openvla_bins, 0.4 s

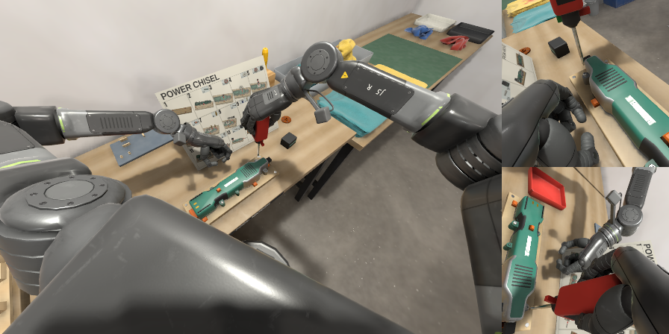R 26 -114 506, -10 33 94, -98 14 -15, 30, tips 7 23 124, 22 65 125, 5 70 125, -12 62 121, -28 61 108. L -110 -10 616, 20 79 58, -87 41 -26, 6, tips 17 -32 106, 18 -62 108, 6 -43 74, -10 -40 66, -22 -39 60. Base. Head 26 57. Camera 587, 0 -54 -84

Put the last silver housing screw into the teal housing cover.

127 130 129 128 127 128 38 128 128 128 128 128 128 128 128 128 128 128 128 128 128 128 128 128 128 128 128 128 15 128 128 128 128 128 128 128 128 128 128 128 128 128 128 128 128 128 128 128 128
